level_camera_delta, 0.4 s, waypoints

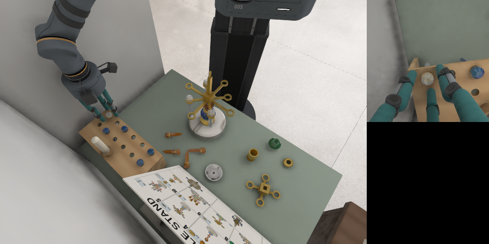R -309 589 389, 0 100 0, 99 0 -12, 40. Base. Camera 706, -6 86 50, 100 7 0

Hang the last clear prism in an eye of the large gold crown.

R500506500500500500500 B500500500
